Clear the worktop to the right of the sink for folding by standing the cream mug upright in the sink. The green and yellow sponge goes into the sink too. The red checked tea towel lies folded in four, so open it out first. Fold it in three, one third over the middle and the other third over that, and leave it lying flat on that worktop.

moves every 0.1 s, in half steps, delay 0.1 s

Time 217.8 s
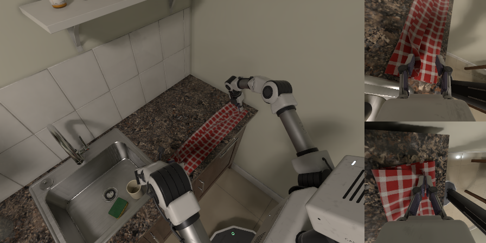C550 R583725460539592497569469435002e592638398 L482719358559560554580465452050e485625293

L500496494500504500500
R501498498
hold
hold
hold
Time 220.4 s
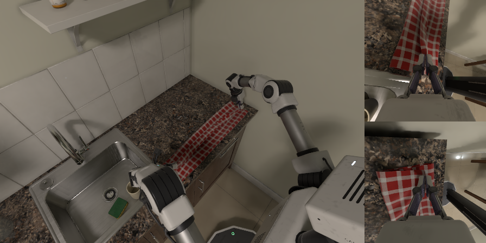C550 R584722461539592497569469435002e593637397 L478718354560560552579467448002e481623290

L501498498
L501498498
hold
hold
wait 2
R503498495506500507500 L502500493505502505500
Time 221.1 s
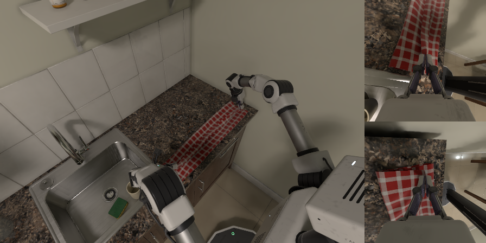C550 R584722461539592497569469435002e593637397 L478718355560560552578466448002e481624290

R507498494512500513500 L504500491513504511500
R508496492517500518500 L507498488517506516500
R508494492517500518500 L507498488517506516500
R506496492515500517500 L505498488517506516500
R507496494515500517500 L505500488519506516500
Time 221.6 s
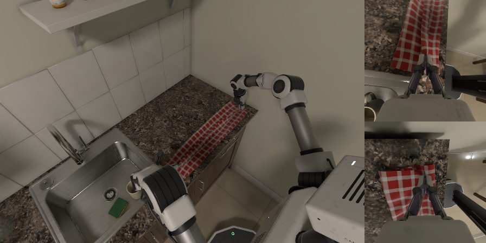C550 R585722460529595506572483432002e602629396 L479718353557560556579479442002e482621289

R507498494515500517500 L505500488519506516500
R506496492516500519500 L505500488517506516500
R507496494515500517500 L506498490514506515500
R506496492514500513500 L504498491514506513500
R504498493509500510500 L502498493510504508500
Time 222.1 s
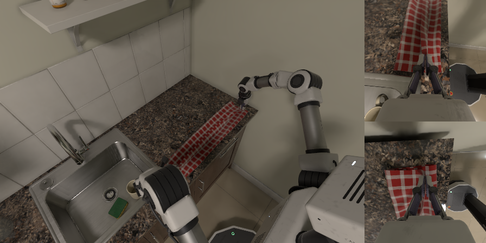C550 R586722460515597519573502432002e615624394 L481718351552559562577499437002e484619289

L500500494507502504500
L501500496
R501496498502500499500
hold
hold
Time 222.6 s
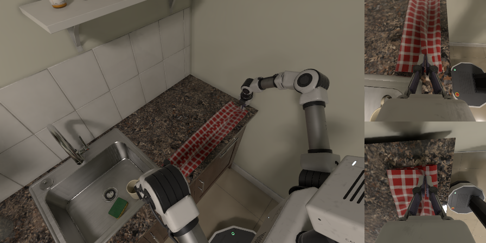C550 R587722459511597523573508432002e620624394 L481718350551557564576506435002e484619289

hold
hold
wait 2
R504496499506500507500 L500498494506500507500
R509496502512500513500 L502498491512500513500
R513496501515500517500 L504498491514500515500
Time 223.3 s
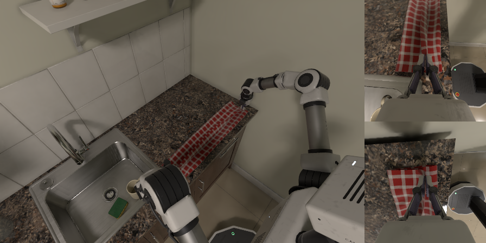C550 R587722460510596525573510432002e621624394 L481718350550557565576507435002e484619289

R510496499514500515500 L504498491512500513500
R506496498509500510500 L500498494509500510500
R501496498505500505500 L499498496
R499496498 L499500496502500501500
hold
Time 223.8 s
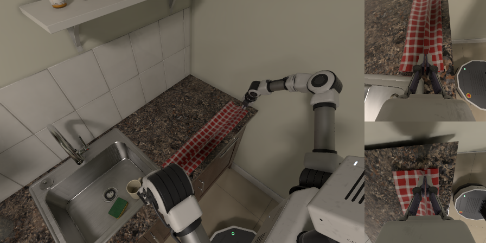C550 R589721460500594534571524434002e633626392 L481718349544556570575521437002e485617289

hold
hold
hold
hold
hold
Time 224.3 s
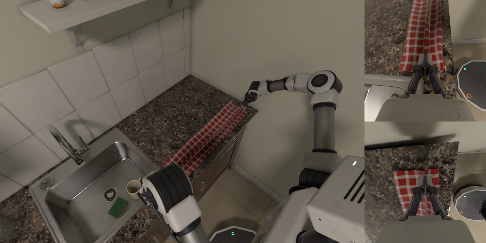C550 R589721461500594534571524434002e633626392 L481718349544556570575521437002e485617289

hold
hold
hold
R503502495 L503504495
R502506493 L503512495
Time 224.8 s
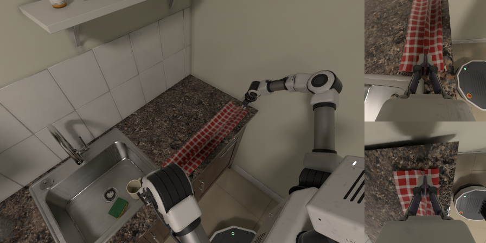C550 R589721461500594534571524434002e633626392 L481718349544556570575521437002e485617289

R502510493 L505516495
R502510493 L505516495
R502508493 L505516495
R502508493 L505514496
R502506491 L505514496
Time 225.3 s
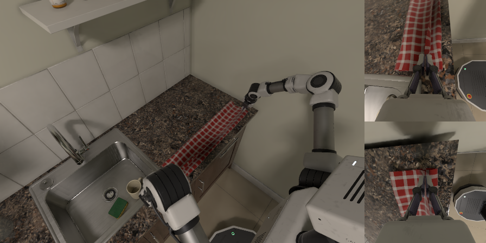C550 R589724460500594534571524434002e633627393 L482723348544556570575521437002e484620290

R500506492 L505514496
R500506492 L505514496
R500508492500500500511 L503512497500500500512
R504504491495500495500 L505508495494500493500
R508498490489500489520 L506502492488500487522
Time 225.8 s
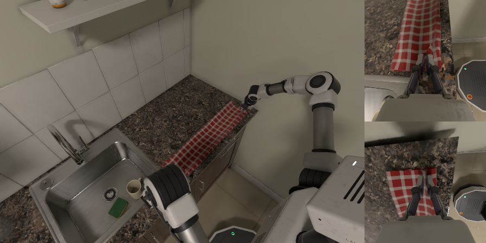C550 R589727459500594533571524434012e633628393 L484726348545556570575520436013e484623291

R508494490487500485500 L508496490485500483500
R506494490487500485516 L508496490485500483518
R508494490488500487500 L506496492486500485500
R508494490489500489500 L507496494488500487500
R506494492492500492500 L507496494491500490500
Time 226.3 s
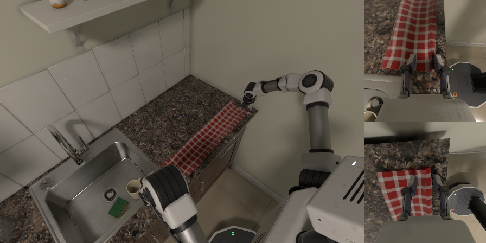C550 R591726457511597523573508432040e625626394 L485726347552558563576502435044e483623291

hold
L501498498498500499500
hold
hold
R501498496 L501498496
hold
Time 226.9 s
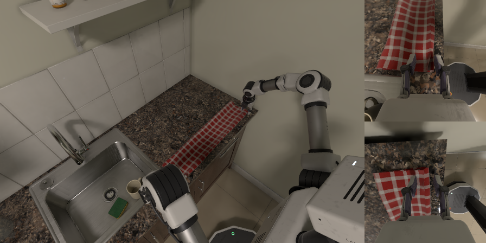C550 R591726457514597520573504432040e623626394 L486726347554558561576497435044e483623291

R499486496 L500500494
R497464497 L503506487
R489454499499492498503 L503510481
R482462503498476499500 L502510477
R474474509498460499505 L504508478
R469486515498452499500 L509506481
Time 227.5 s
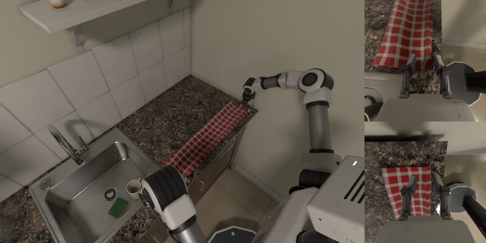C550 R589719457513597521578503437043e623623393 L486727344554558561576497435044e482624290

R467490515498448499503 L514504484
R467492515498444499500 L516502483
R466490513498444501503 L514500484
R466490513498446501500 L512500484
R466490513498446499503 L511500487
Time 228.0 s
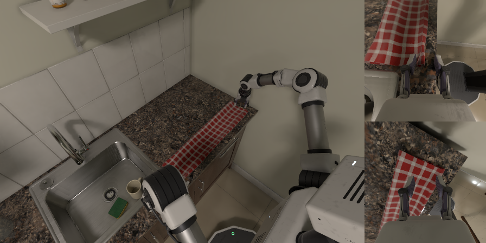C550 R581717462504598522598501478051e617622393 L489729340554558561576497436044e483623291

R465490516498444499500 L511498489
R467494515498444499500 L509494489
R469498515498446501500 L506486492
R471504514498446501500 L500478494500502500497
R473508514498444499500 L493472498500502500497
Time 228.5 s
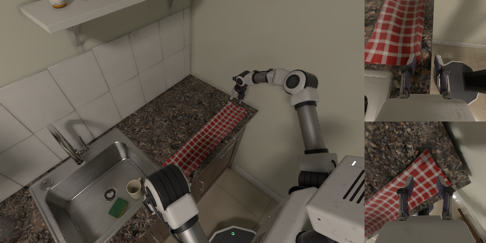C550 R572716466496598519597499525054e609625395 L491728338554558561576497436044e484622291

R474514511498444499503 L485468504501500498493
R476518511498444499500 L474462511
R480520510498454501500 L471462514500500500494
R485524506498466501500 L471462514
R492528502500480500500 L480470510
